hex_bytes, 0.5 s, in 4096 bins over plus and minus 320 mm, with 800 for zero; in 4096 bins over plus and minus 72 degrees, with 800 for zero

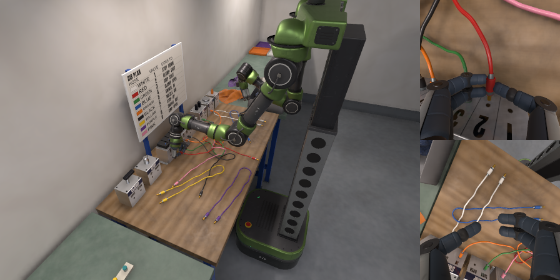R 214 769 1410, 17 98 3, 19 -1 -98, 26, tips 0 -22 129, 12 21 130, -12 21 130. L -195 927 1048, 13 97 23, -44 26 -86, 8, tips 0 13 127, 12 -12 130, -12 -12 130. Base. Camera 969, -2 62 78, 100 3 0

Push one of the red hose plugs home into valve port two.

800800800800800800CB2800800800800800800800800800800800800800800800FFF800807807800800800800800800800800800
